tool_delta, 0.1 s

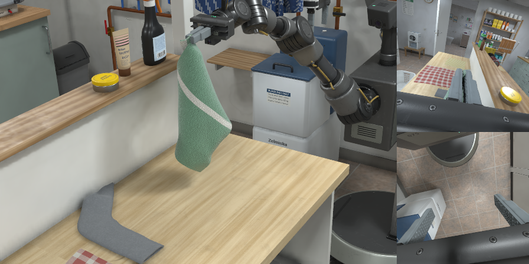R 425 672 2235, 0 100 0, -57 0 -82, 110. L -36 469 1485, -55 5 -83, -83 -1 56, 5. Camera 879, -2 44 90, 100 4 0

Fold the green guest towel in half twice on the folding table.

R500500500 L501522520489513500495
